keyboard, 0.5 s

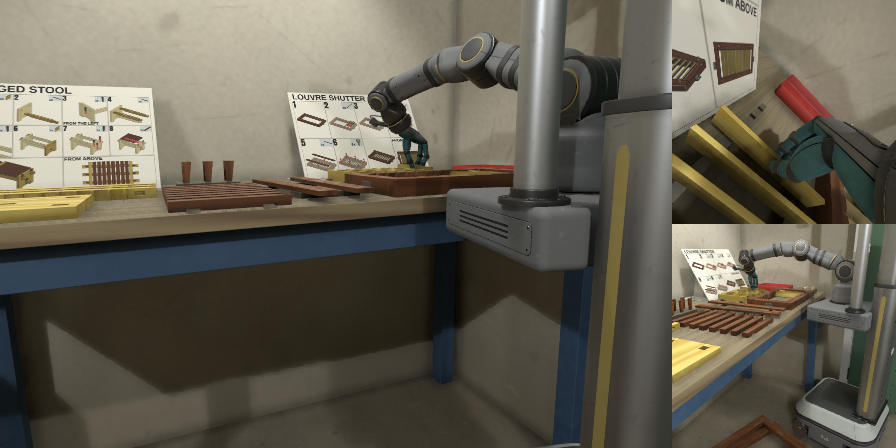R 222 51 1263, 1 100 4, 94 -2 34, 2, tips 13 32 104, 17 46 106, 4 47 105. Base. Camera 893, 0 17 99, 100 2 0

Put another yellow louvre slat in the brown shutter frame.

> d18 r40 s13 k1 j2 x2
